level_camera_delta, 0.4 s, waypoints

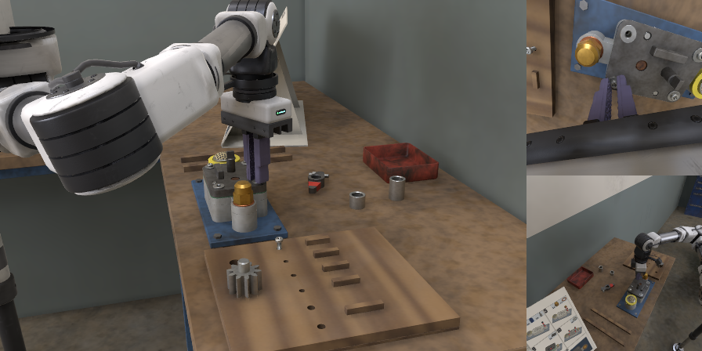R -19 304 799, 0 100 0, -65 0 76, 10. Base. Camera 383, -1 36 93, 100 3 0

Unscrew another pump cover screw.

R501500500500452500490 B500500500
